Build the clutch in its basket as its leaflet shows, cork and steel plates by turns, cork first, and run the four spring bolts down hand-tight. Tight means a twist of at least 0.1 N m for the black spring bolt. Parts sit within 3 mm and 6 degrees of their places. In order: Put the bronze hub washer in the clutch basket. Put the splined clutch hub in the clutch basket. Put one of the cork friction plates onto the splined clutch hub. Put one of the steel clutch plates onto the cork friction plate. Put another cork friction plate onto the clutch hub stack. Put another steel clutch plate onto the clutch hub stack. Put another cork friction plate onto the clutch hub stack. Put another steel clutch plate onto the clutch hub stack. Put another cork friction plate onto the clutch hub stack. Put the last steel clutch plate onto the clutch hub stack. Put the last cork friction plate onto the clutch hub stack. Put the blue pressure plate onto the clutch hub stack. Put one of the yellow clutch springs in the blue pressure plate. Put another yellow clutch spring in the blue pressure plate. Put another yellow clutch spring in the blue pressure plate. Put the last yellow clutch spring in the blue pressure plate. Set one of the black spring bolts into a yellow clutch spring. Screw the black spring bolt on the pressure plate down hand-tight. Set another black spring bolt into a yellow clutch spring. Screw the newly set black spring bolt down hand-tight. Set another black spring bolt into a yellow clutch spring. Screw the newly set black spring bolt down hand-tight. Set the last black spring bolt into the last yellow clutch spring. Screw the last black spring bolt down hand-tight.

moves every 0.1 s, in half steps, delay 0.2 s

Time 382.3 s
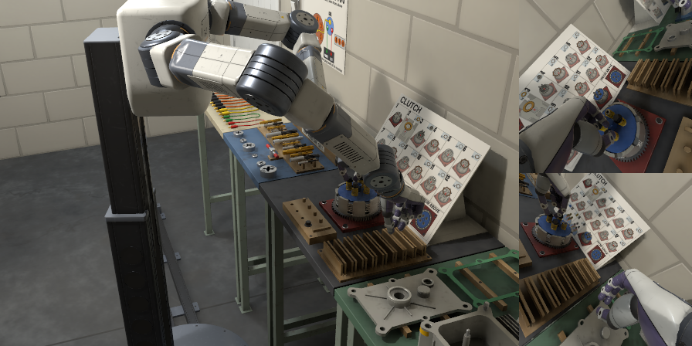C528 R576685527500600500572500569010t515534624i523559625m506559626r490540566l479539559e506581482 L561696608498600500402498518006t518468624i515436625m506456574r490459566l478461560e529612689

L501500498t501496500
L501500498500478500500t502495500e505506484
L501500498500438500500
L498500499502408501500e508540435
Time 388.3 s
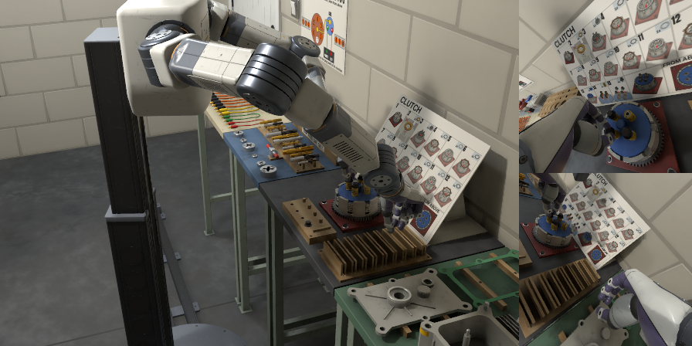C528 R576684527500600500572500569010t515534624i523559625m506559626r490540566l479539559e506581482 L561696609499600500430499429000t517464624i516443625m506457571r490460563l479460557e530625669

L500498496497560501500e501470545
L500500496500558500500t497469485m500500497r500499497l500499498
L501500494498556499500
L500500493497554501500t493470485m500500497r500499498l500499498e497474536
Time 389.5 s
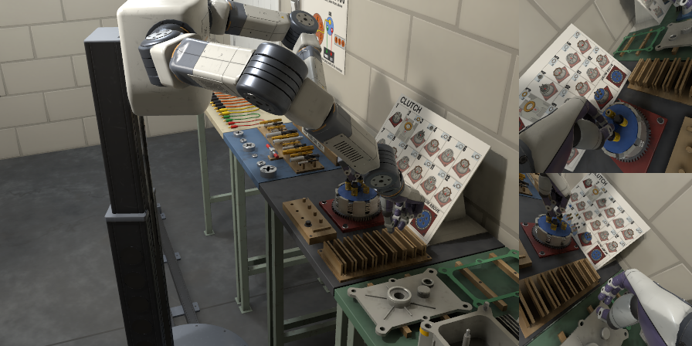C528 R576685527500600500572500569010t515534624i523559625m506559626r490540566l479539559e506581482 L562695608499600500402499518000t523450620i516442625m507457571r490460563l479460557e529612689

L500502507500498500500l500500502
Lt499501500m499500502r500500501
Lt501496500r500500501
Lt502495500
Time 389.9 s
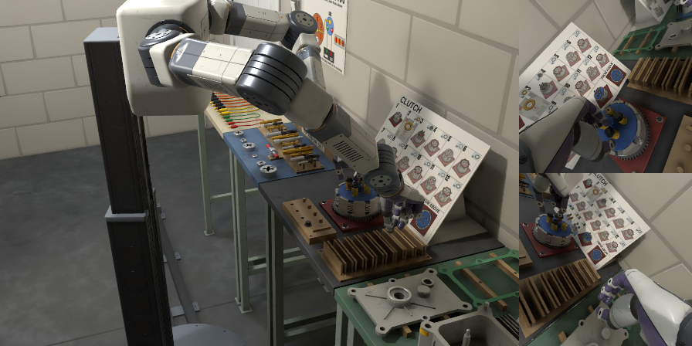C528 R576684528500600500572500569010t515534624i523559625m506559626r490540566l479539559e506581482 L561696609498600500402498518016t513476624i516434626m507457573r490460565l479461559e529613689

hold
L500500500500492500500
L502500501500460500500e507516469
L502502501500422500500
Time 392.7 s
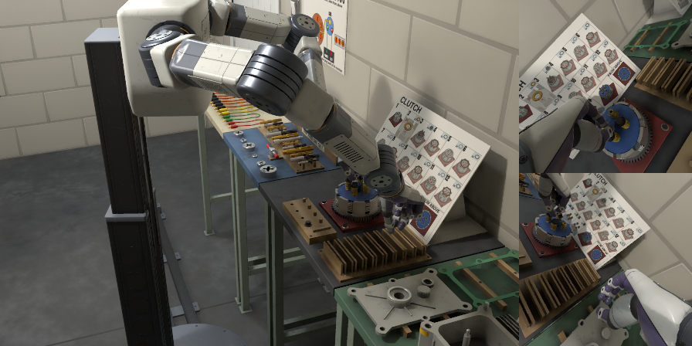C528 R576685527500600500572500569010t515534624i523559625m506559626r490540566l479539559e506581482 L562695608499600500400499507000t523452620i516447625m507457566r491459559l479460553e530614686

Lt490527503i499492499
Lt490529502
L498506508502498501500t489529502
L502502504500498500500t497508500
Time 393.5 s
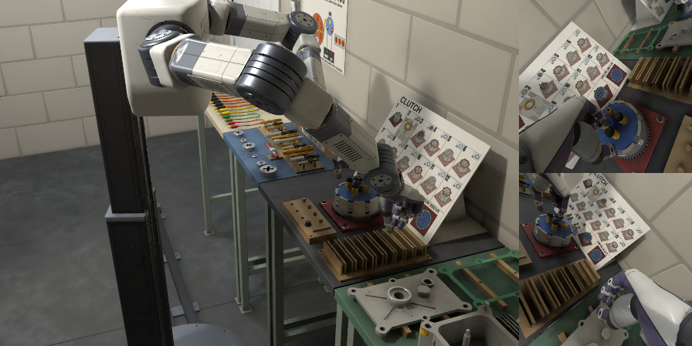C528 R576684528500600500572500569010t515534624i523559625m506559626r490540566l479539559e506581482 L561696609498600500402498517019t512479624i515434625m507456574r491460566l479461560e529613689

L500500500500440500500
L498500499500410500500e507542437
L498502499503396499500
L501500498503394499500t500496500i500504500e501548419
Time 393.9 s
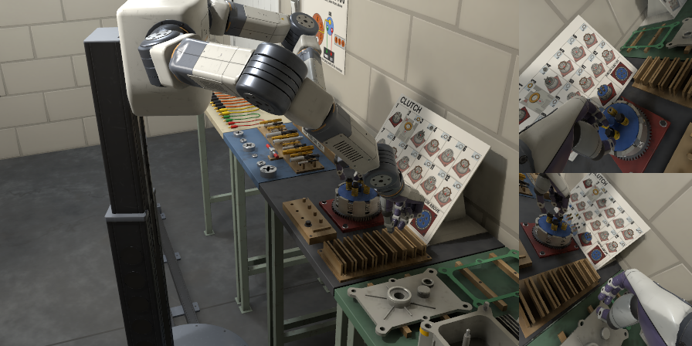C528 R576684528500600500572500569010t515534624i523559625m506559626r490540566l479539559e506581482 L562695609498600499400498500012t515472624i515434625m507456574r491460566l479461560e530615686

L498502499503394499500
L497500501502414501500t500496500
L497502501502450501500t500496500i500504500
Lt500496500i500504500
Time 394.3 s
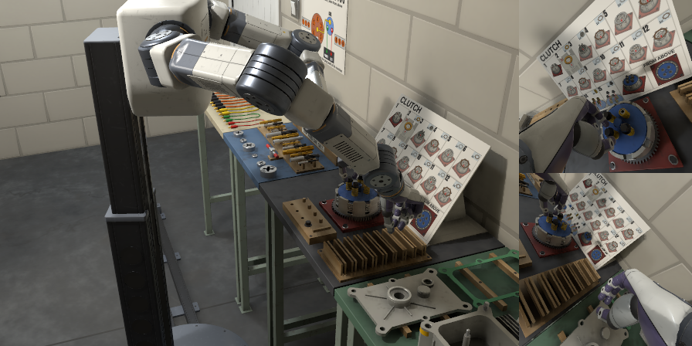C528 R576684527500600500572500569010t515534624i523559625m506559626r490540566l479539559e506581482 L562696608499600499418498443009t515471624i515436625m507456574r491460566l479461560e530624672

Lt500496500i500499500
Lt500496500
Lt500495498i501506498
L501500498500514500500t501483493i503520493m500500497r499499498l501499498e505488508
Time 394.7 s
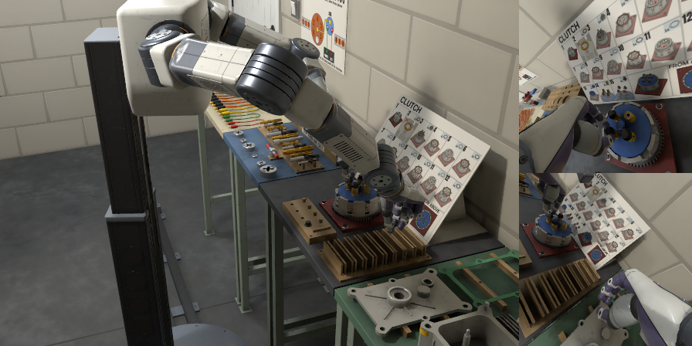C528 R576684527500600500572500569010t515534624i523559625m506559626r490540566l479539559e506581482 L561696609499600499440499420003t515466624i515439626m507456574r491460566l479461560e529628667

L502500501500538500500t503472486i506531486r500500497l501500497
L500498500500556500500t504469484i507533483m500500497l501500497
L500498500500564500500m500500497r500500497l501500497
L501498498498562499500m500500497r500500497e504470544
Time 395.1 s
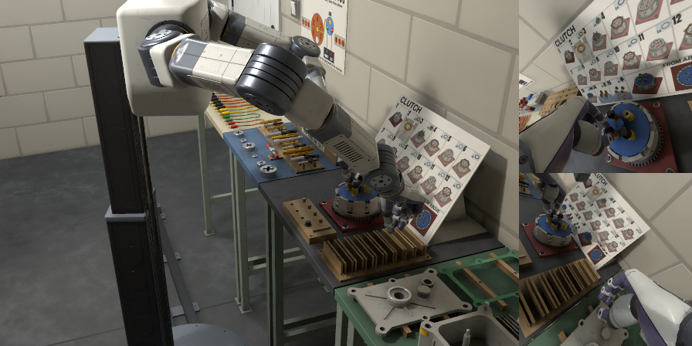C528 R576685527500600500572500569010t515534624i523559625m506559626r490540566l479539559e506581482 L561696609499600499432499427000t516463623i516441625m507456572r490459564l479461558e529626669

L502498497497560501500t500470485m500500497l500500498
L502498497497556501500t498470485m500500497r500500497l500500498
L502498497499554502500
L493504503499552502500t498482490i505525486m500500497r500499497l500499498e498474538
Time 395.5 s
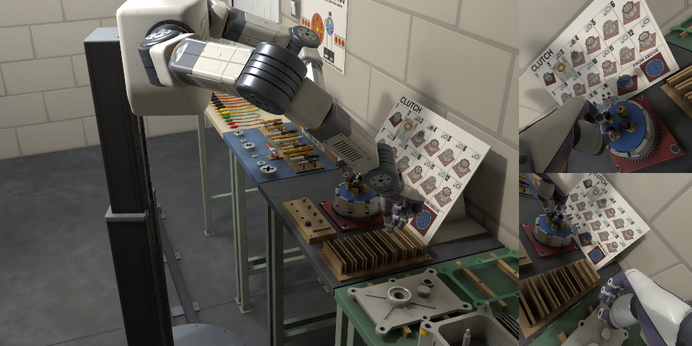C528 R575684528500600500572500569010t515534624i523559625m506559626r490540566l479539559e506581482 L561696609499600500408499461000t521462623i516441625m507456569r490460561l479461555e530620678

L493502503500548500500m500500497l500499498
L493502503500546500500t493509505i499493502m499501508r500500507l500500506
L495502504499542502500t492508505i499493502l500501507
L496504502499532502500t492507505
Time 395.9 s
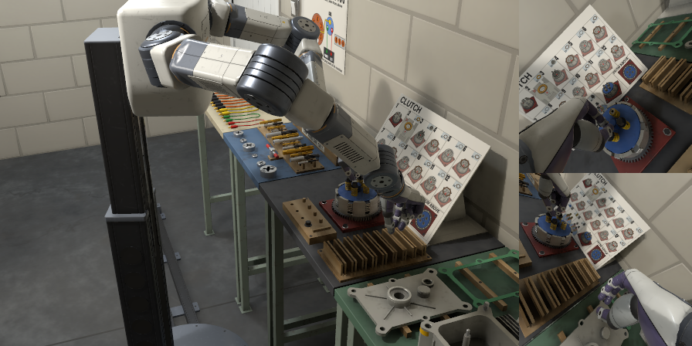C528 R576685527500600500572500569010t515534624i523559625m506559626r490540566l479539559e506581482 L562695608499600500400499496000t523450619i517447623m507456565r491459558l479460553e530615684

Lt493506503i500499500
Lt494508503
Lt495513503i500499500
Lt494520503i499496500
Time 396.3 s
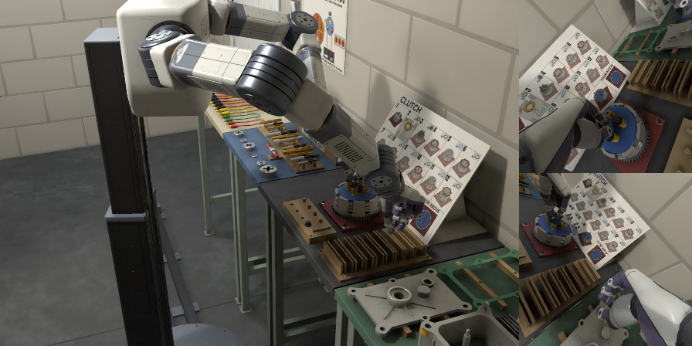C528 R576685527500600500572500569010t515534624i523559625m506559626r490540566l479539559e506581482 L562695607499600500402499518000t521450622i516439626m506457574r491460566l479461560e529613689

Lt494521503i499496500
Lt493524503
Lt492524503i500498500
Lt494514501
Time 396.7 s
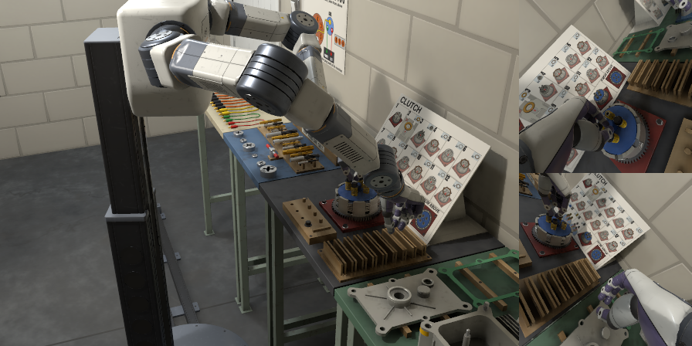C528 R576685527500600500572500569010t515534624i523559625m506559626r490540566l479539559e506581482 L562695607499600499402499518000t521456621i515437625m506457575r491460566l479461560e529613689

L502500501500498500500t499501500
Lt502495500
L501500498500496500500t502491500i500504500
L499500502500492500500
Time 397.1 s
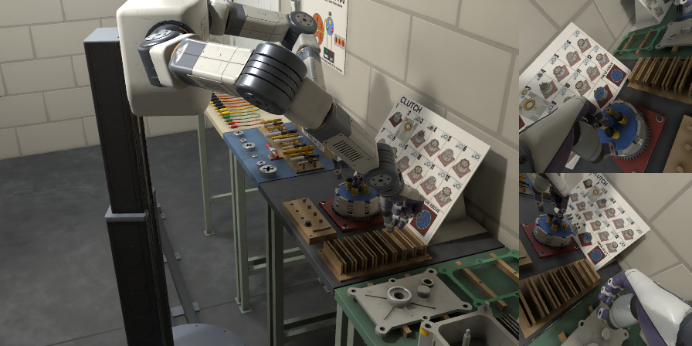C528 R575684528500600500572500569010t515534624i523559625m506559626r490540566l479539559e506581482 L561696609498600500402498518017t513478625i515435625m506457575r491460566l479461560e529613689

L500500504500490500500t500495500i500504500
Lt500495500i500505500
Lt500495500i500505500
Lt500495500i500505500
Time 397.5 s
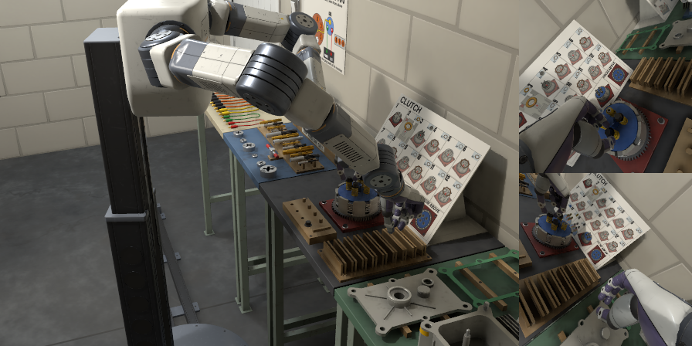C528 R576684527500600500572500569010t515534624i523559625m506559626r490540566l479539559e506581482 L561696609498600500401498513007t515470625i516439625m506457575r491460566l479461560e529614689

Lt500499500i500502500
Lt501487496i502514495m500500498r500500499l500500499
L498500499500510500500t503474489i505526488m500500497r500500497l501500497e502488504
L498500499500530500500t505466483i507534481e501478514
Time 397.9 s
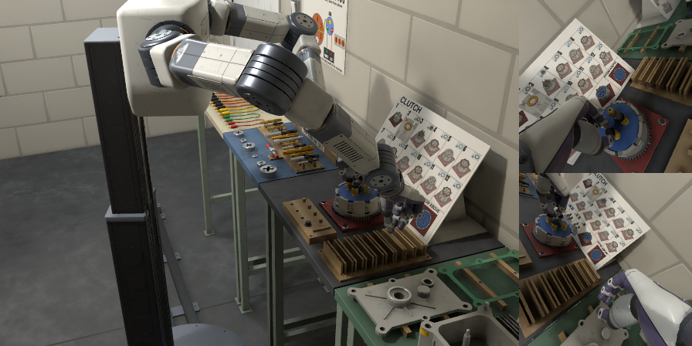C528 R576684527500600500572500569010t515534624i523559625m506559626r490540566l479539559e506581482 L562696609498600500401498512002t515467625i516441626m506457575r491460566l479461560e529614689

L498500499500542500500m500500497r500500497
L500500500499544502500t504467484i507534481m500500497r499500497l501500497
L498500499499540502500t502467484m500500497
L499500497499536502500m500500497r500500497
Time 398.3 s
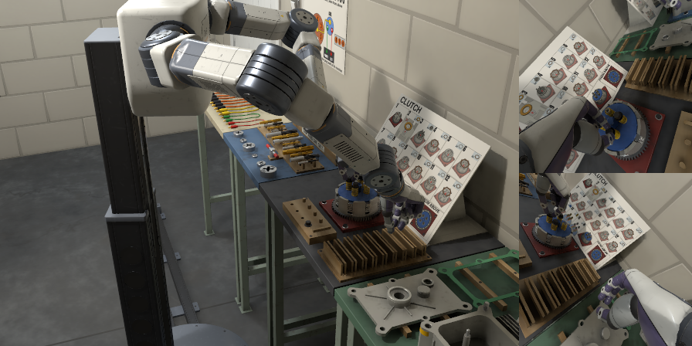C528 R576685527500600500572500569010t515534624i523559625m506559626r490540566l479539559e506581482 L562696609498600500404498528000t517464624i516443626m506456572r491460563l479461557e529611691

L498500496500528500500m500500497r500499497l500500498e501480505
hold
Lt498482494i503518493m500500499r500500499
Lt499500500i500501500m500500502r500501502l500500501
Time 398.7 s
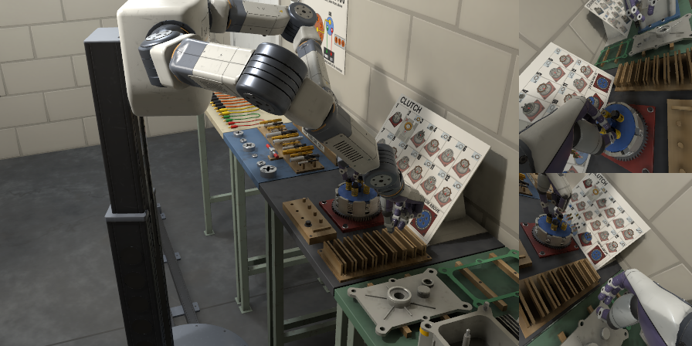C528 R576684528500600500572500569010t515534624i523559625m506559626r490540566l479539559e506581482 L562696609498600501413498550000t520464624i516443626m506456568r490460559l479461554e529607693

L498500496499498502500t499502500i500498500m500500502
Lt499504500i499496500
Lt498508500i499493499m500500502r500500502l501500502
Lt497506500i499493499m500500502l500500503
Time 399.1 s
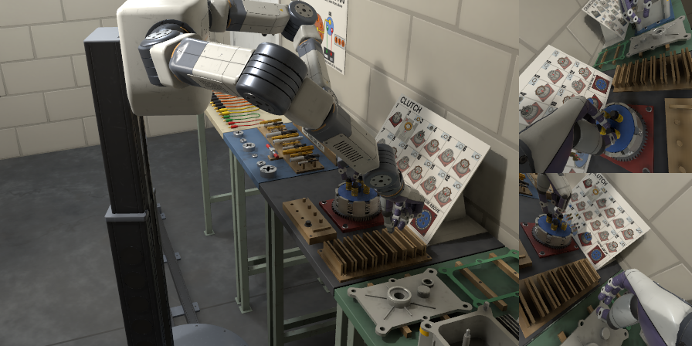C528 R576684527500600500572500569010t515534624i523559625m506559626r490540566l479539559e506581482 L561696609498600500414498551003t520466625i515440626m506456569r490460560l479461554e529606693

Lt497504500i500495500m500501503r500500502l500500503
Lt497500500i500499500m500500503r500500502l500500503
Lt498500500r500500502
L502500501m500500502r500500502
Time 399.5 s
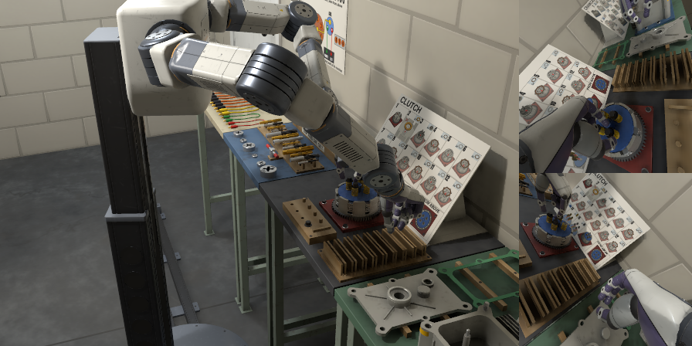C528 R576684527500600500572500569010t515534624i523559625m506559626r490540566l479539559e506581482 L561696609497600500414498551012t517472625i515433625m506457572r490460562l479461557e529606693

L501500503r500500502l500500501
hold
Lr500499502
hold
hold
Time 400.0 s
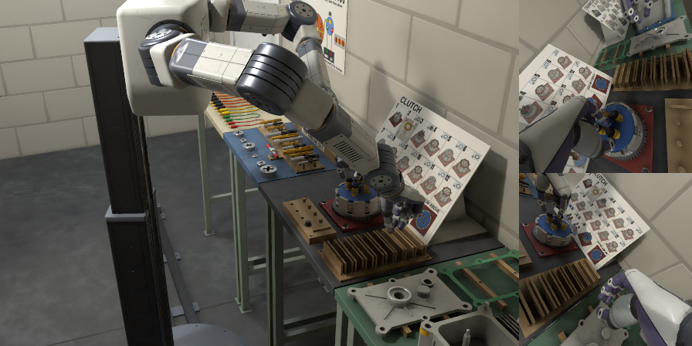C528 R576684527500600500572500569010t515534624i523559625m506559626r490540566l479539559e506581482 L561696609498600500414498551012t515472625i515434625m506457574r491460565l478461559e529606693

L498484499
L494470494500496500500
L477462480500482500500
L457472463500466500500e511514469
L437496446501450498500e516546435
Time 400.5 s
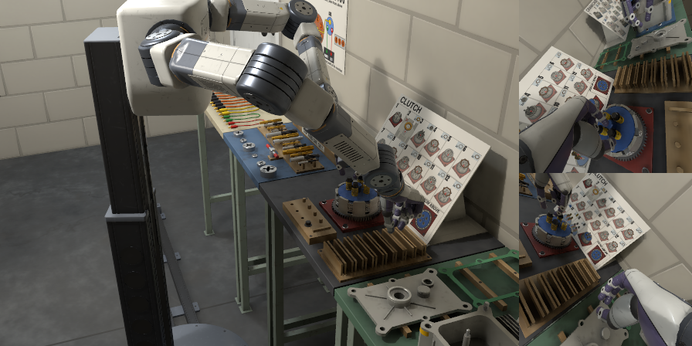C528 R576684527500600500572500569010t515534624i523559625m506559626r490540566l479539559e506581482 L561692608498600500413498549012t515472625i515434625m506457574r491460566l478461559e529605694

L427524435501440498500e514572406
L423544433501434498500e504592391
L427554435501434498500e490598384
L429562439500434500500e476598383
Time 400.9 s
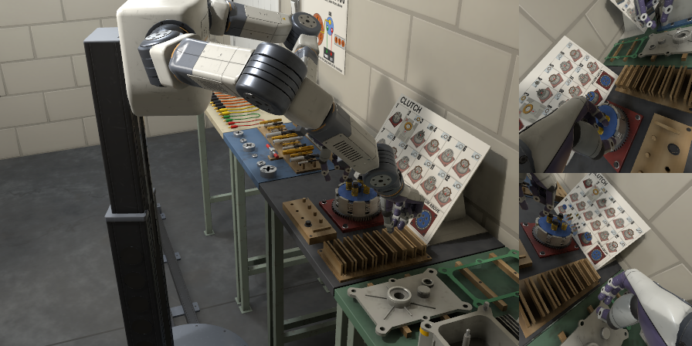C528 R575684527500600500572500569010t515534624i523559625m506559626r490540566l479539559e506581482 L548692598498600499401498517012t515472625i515434625m506457574r491460566l479461559e531613683

L434564442500440500500
L444558453501458498500
L458548466501476498500
L478530482
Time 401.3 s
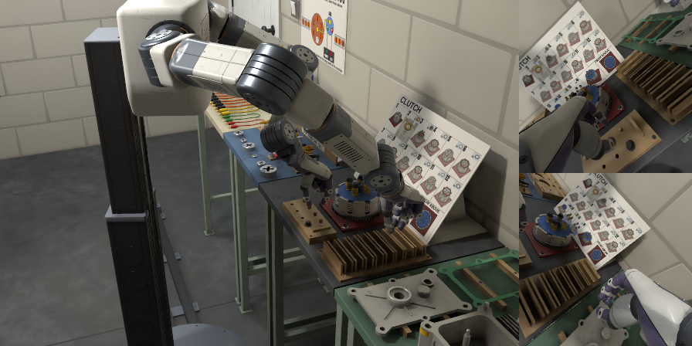C528 R576685527500600500572500569010t515534624i523559625m506559626r490540566l479539559e506581482 L535704586499600498403498474012t515472625i515434625m506457574r491460566l479461559e527631661

L491514495500496500500
L500502500
hold
hold
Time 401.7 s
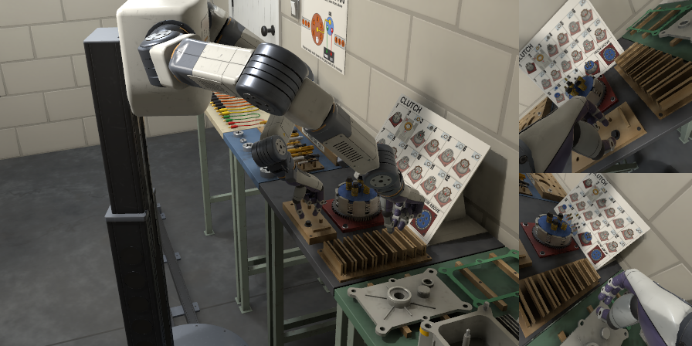C528 R576684527500600500572500569010t515534624i523559625m506559626r490540566l479539559e506581482 L531709583500600499406499467012t515472625i515434625m506457574r491460566l479461559e523639654

L500514500502504501500
L500526500502506501500t500494500i500505500
L498532499
L500526500i501505500
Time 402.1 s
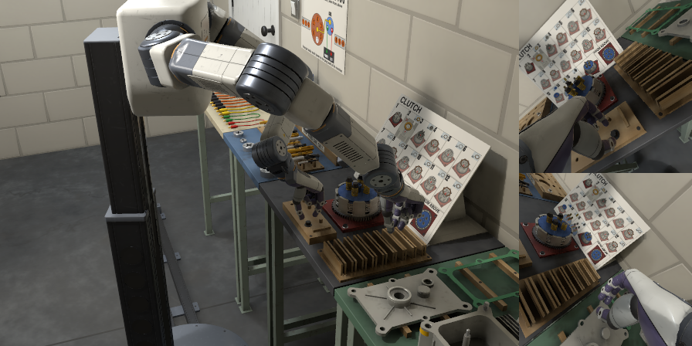C528 R576684527500600500572500569010t515534624i523559625m506559626r490540566l479539559e506581482 L531711583499600500405499468011t515472625i515434625m506457574r491460566l479461559e522639653

L500516500t500495500i501506500e499500495
Lt500495500
Lt500497500i500502500
Lt501493497i501507497m500500499r500500499
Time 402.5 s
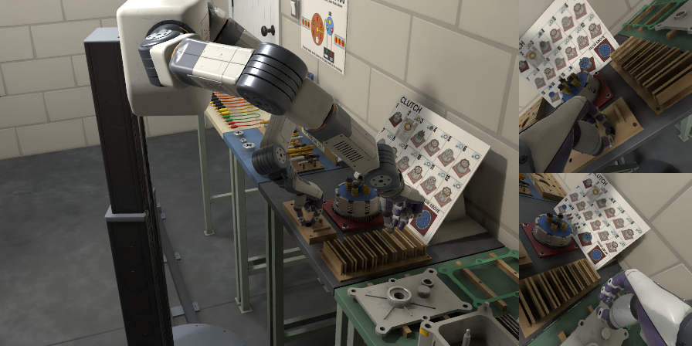C528 R576684527500600500572500569010t515534624i523559625m506559626r490540566l479539559e506581482 L531715583499600500405499470002t515466625i516440626m506457574r491460566l479461559e521641653

Lt501487495i502514495m500500497r500500497l501499498
L502492501t502482492i503519492
L502478501t502482493m500500497r499500497l501499497
L508458502501494498500m500500497r499500497
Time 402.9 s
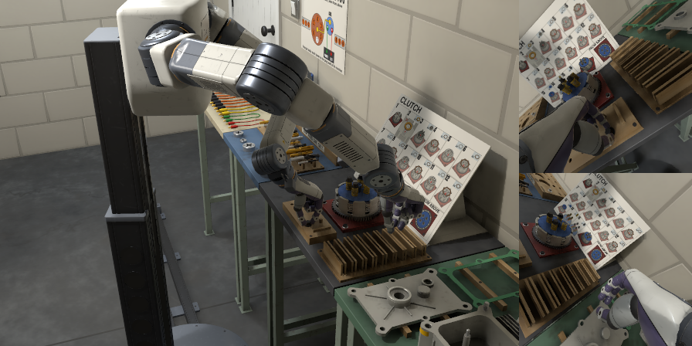C528 R576685527500600500572500569010t515534624i523559625m506559626r490540566l479539559e506581482 L531715583499600500405499470000t515464624i516441625m506456572r491459565l479461558e521640652

L516438507501484498500m500500497l500500498
L532428517500468500500m500500497r500500497l500500498e516478505
L548428524500450500500e513480501
L563432531500436500500m500500497r500499497l500499498e509486496
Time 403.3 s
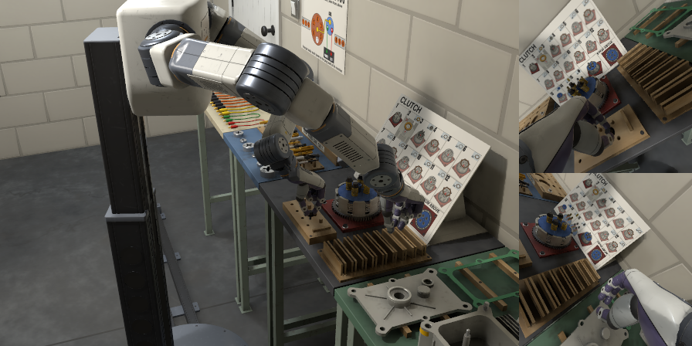C528 R576684527500600500572500569010t515534624i523559625m506559626r490540566l479539559e506581482 L533706584500600500407500463000t515464624i516442625m506456569r490460561l479460556e523638654

L569438532502432501500e507490492
L573442534502430501500m500500497r500499497l500499498e511482490
L576446536500430500500e524456487
L578454537500430500500m500499497r500499498l500499498e532436486
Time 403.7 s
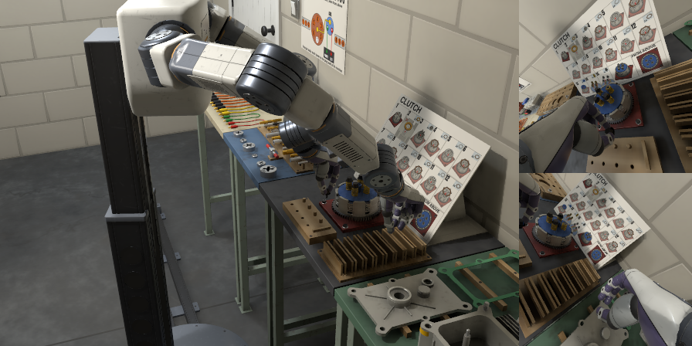C528 R576685527500600500572500569010t515534624i523559625m506559626r490540566l479539559e506581482 L545693590500600500431499428000t515464624i516442625m506456566r490459558l478459553e525635654

L581462539500430500500e528436484
L581478539500434500500e517456480
L581498539500438500500e506480474
L567522533500450500500e497498470
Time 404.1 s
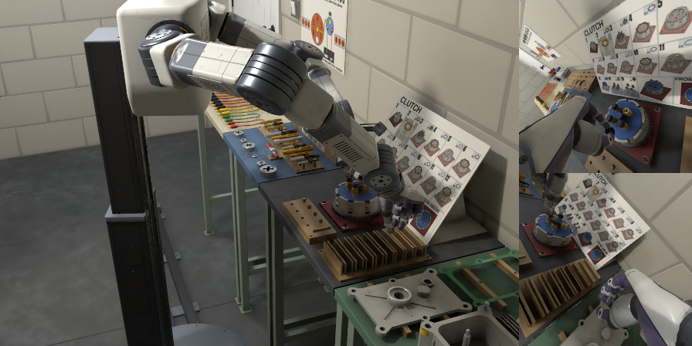C528 R576684527500600500572500569010t515534624i523559625m506559626r490540566l479539559e506581482 L561684597500600499472499404001t515464624i516442625m507455563r490458556l478458551e530625651

L542538523500470500500
L521538512501488498500
hold
L502506501
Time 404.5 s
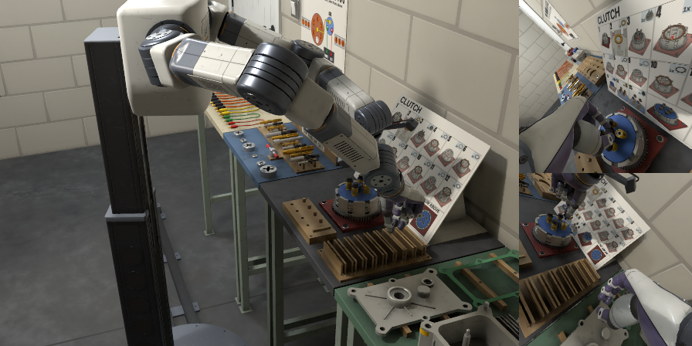C528 R576684527500600500572500569010t515534624i523559625m506559626r490540566l479539559e506581482 L572688603500600499501499400001t515464624i516442625m507455563r490458556l478458551e530623646

hold
hold
L500504500
L500508500503500499500
L501510498
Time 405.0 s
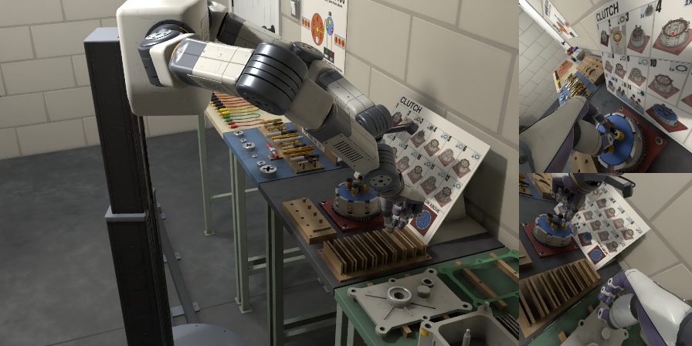C528 R576684527500600500572500569010t515534624i523559625m506559626r490540566l479539559e506581482 L573690603500600500502500400001t515464624i516442625m507455563r490458556l478458551e530624645

L501510498503500499500
L500510500
L500510500
L500510500
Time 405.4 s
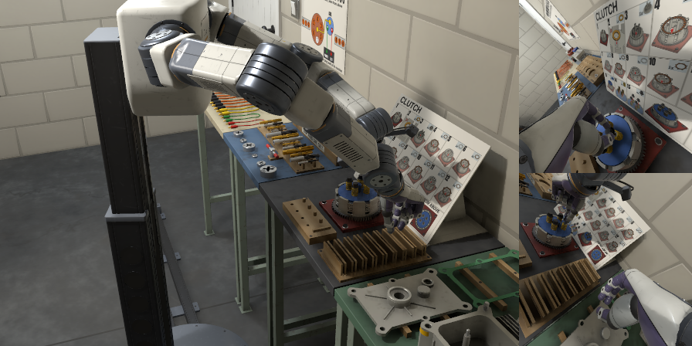C528 R576684527500600500572500569010t515534624i523559625m506559626r490540566l479539559e506581482 L573692603501600501502501400001t515464624i516442625m507455563r490458556l478458551e529624643

L500508500
hold
hold
hold
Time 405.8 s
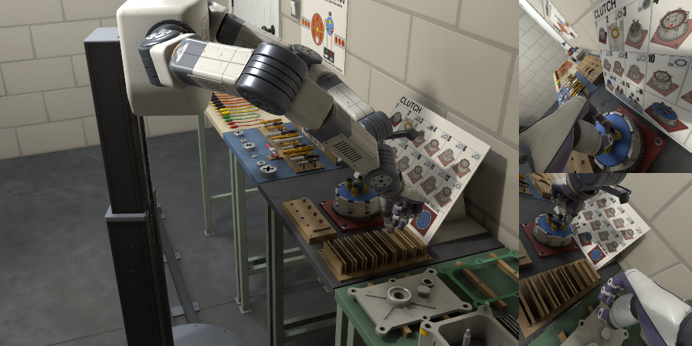C528 R576684527500600500572500569010t515534624i523559625m506559626r490540566l479539559e506581482 L573694603501600501502501400001t515464624i516442625m507455563r490458556l478458551e528625642

L500502500
L500506500500508500500t501481493i503519492r500499499
L500506500500546500500
L500502500502590501500e517484569
L500502500502616501500
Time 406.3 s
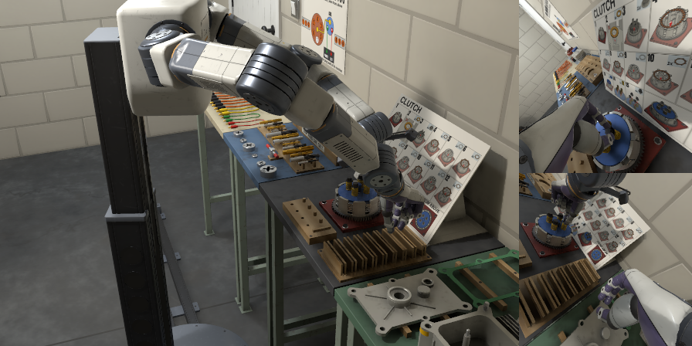C528 R576684527500600500572500569010t515534624i523559625m506559626r490540566l479539559e506581482 L573695603501600501500501400001t515464624i516442625m507455563r490458556l478458551e528626642

L500502500501624503500e522464592
L500502500501622503500
L500502500501622503500e511454595
L498502499501622503500
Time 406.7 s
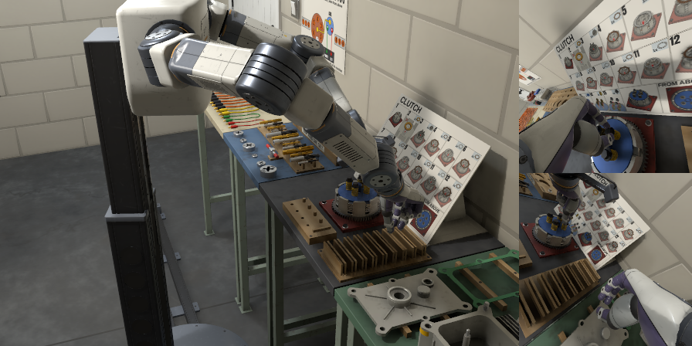C528 R575684527500600500572500569010t515534624i523559625m506559626r490540566l479539559e506581482 L573695603501600502436502423001t515464624i516442625m507455563r490457556l478458551e532621657

L498502499501622503500e500448591
L498502499500622504500
L498502499500614504500e496446561
L498502499499576502500
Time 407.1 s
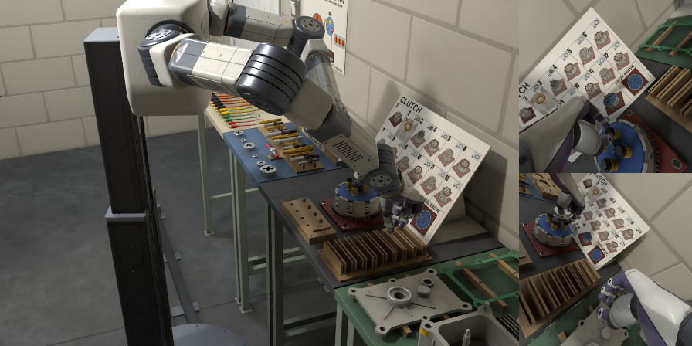C528 R575684527500600500572500569010t515534624i523559625m506559626r490540566l479539559e506581482 L573695603501600503400501496001t514464624i516442625m507455563r490457556l478458551e533612676

Lt503485495i503514495
L498500499t501495499i501505499
L500500500t500501500i500499500
Lt500503500i499497500
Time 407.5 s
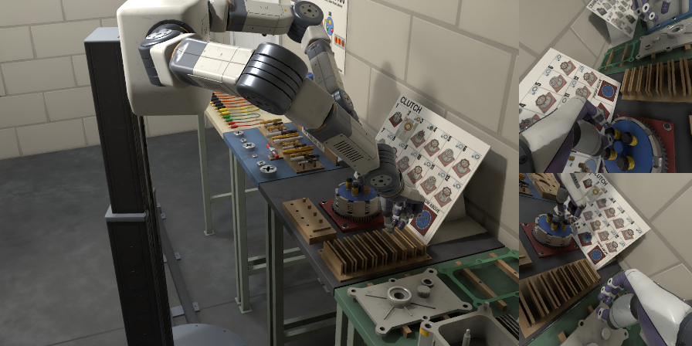C528 R576684527500600500572500569010t515534624i523559625m506559626r490540566l479539559e506581482 L573695603501600503413500548001t514464624i516442625m507455563r490457556l478458551e533605684

Lt500505500i499496500
Lt500507500i499495500m500501505r500502504l501502503
Lt501505500i500495499m500501504r500501503l500501503
Li500498500m500501508r500502507l501502505
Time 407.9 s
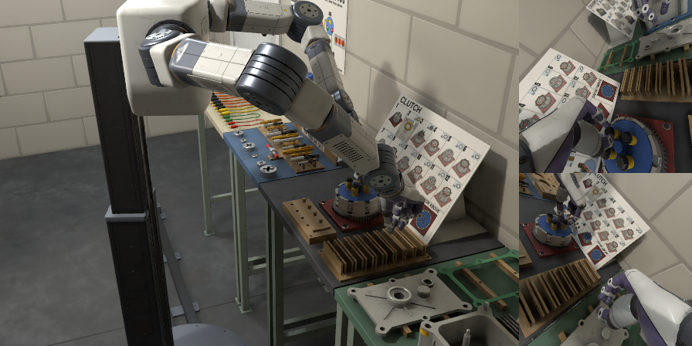C528 R576684527500600500572500569010t515534624i523559625m506559626r490540566l479539559e506581482 L573695603501600502412500548005t514467624i515438625m507455563r490457556l478458551e533605684

L501500498500474500500m500500504r500501504l500501503
L500500500500430500500m500499504e502534469
L500500500498394499500m500500502r500500502l500500502
L501498498499382497500m500500502r500500502e506548424
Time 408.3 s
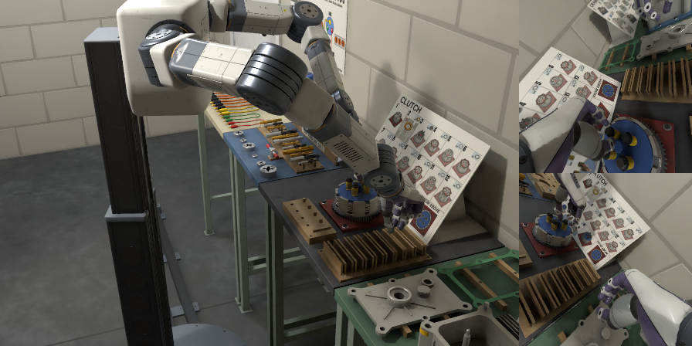C528 R576684527500600500572500569010t515534624i523559625m506559626r490540566l479539559e506581482 L573695603501600502410499543011t515472624i515434625m507457570r490460562l478460556e533606684

L501500498500378496500m499500502
L499500497502376497500m499500502r500500502l500500502e498546401
L498502499501376498500r500500502
L500500500501376498500
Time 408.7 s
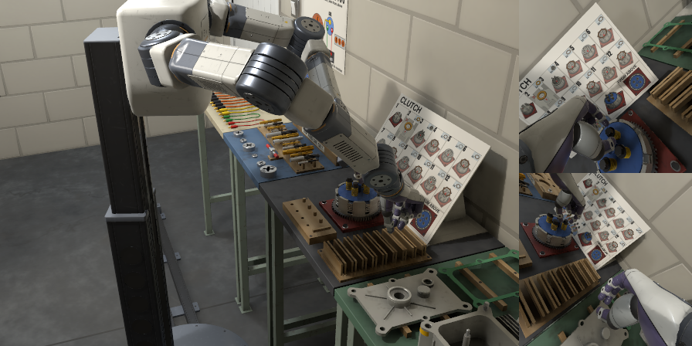C528 R576684527500600500572500569010t515534624i523559625m506559626r490540566l479539559e506581482 L573695603500600501404501471011t515472624i515434626m507456572r490460564l478460558e533615671

L499500502501378498500t500496501i500506500m500500501l501501501e481536403
L497500501501378498500
L498500499501404498500t500496500i501506500
L497500501500446500500t500494500i501505500
